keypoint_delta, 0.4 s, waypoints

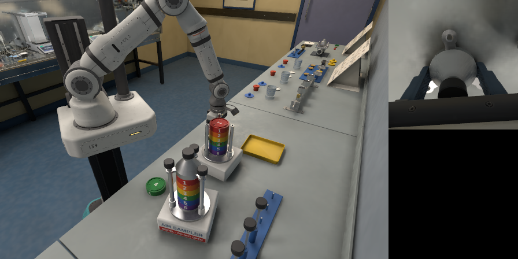R 101 595 856, 0 100 0, -56 0 -83, 70. Base. Camera 613, 0 56 83, 100 0 0

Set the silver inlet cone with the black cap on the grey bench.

R500502499509499513491501491 B500500500
